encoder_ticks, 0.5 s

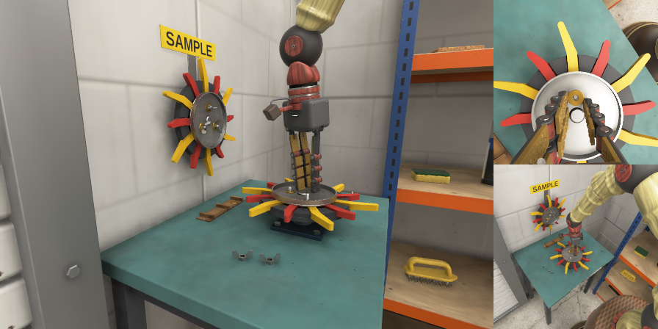R joints 19 23 35 91 -14 33 121, 527 -204 101, -9 -11 -99, -79 62 0, 22. Torso joints 317. Base. Camera 430 372 260, 39 -90 -21, -92 -39 0
2259,2311,2451,3087,1889,2427,3430,22,317,0,0,2048

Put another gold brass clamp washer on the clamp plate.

2279,2307,2453,3097,1948,2398,3360,19,317,0,0,2048
